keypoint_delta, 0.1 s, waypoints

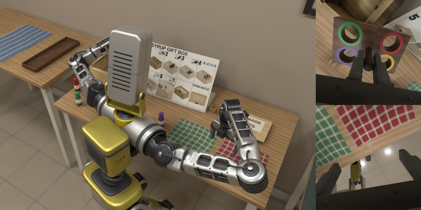R 273 959 815, 0 100 0, 68 0 -73, 110. L -160 952 1360, 0 100 0, 100 0 -3, 17. Base. Camera 1150, 0 67 74, 100 0 0

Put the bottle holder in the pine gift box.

R500500499 L492502515485501506519501499 B500500500
